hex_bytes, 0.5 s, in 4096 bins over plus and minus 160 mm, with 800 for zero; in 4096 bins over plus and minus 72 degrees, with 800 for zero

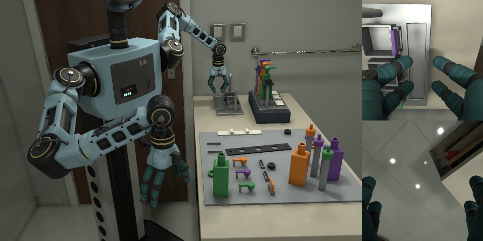R -63 533 718, 0 100 0, 65 0 76, 112, tips 19 -66 131, 19 66 131, -19 66 131, -19 -66 131. L 171 605 1659, 0 100 2, -100 0 1, 24, tips 19 20 131, 19 -20 131, -19 -20 131, -19 20 131. Base. Camera 720, -2 43 90, 100 4 0

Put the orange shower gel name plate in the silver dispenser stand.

7FF7FB801800800800000800800800800800800800800800800800800E0D7F47CF800800800C91800800800800800800800800800800800800800800800
